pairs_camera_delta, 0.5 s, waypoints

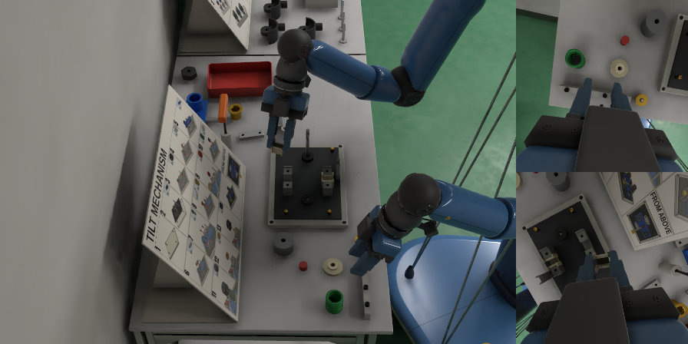R 47 -65 1658, -14 91 40, -95 -24 20, 26. L 199 176 1464, -39 61 69, 4 -74 67, 35. Base. Camera 1286, -4 -67 -74

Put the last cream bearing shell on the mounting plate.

R: position x=+20 y=+59 z=+0 rotation rx=+0.7 ry=-8.4 rz=-13.8 grip=-10 | L: position x=+0 y=+0 z=+0 rotation rx=+0.0 ry=+0.0 rz=+0.0 | base forward=+0 left=+0 turn_left=+0.0
